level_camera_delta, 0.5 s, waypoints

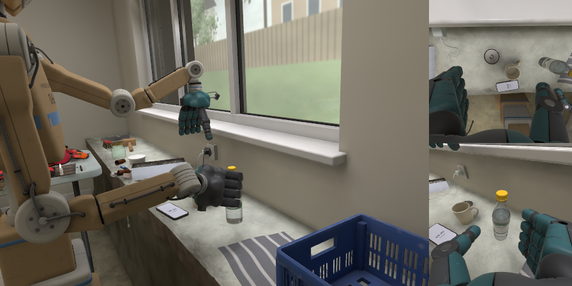R 1 379 968, 37 43 82, 91 0 -41, 91, tips 0 -60 181, 43 57 184, 14 57 184, -14 57 184, -43 57 184. L -86 232 1289, 0 100 0, 49 0 -87, 156, tips 0 97 180, 43 -93 183, 14 -93 183, -14 -93 183, -43 -93 183. Camera 547, -1 22 98, 100 6 0

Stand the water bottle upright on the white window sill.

R500509500500500500501t500499500i500500500m500500500r500500500l500500500 L500510500
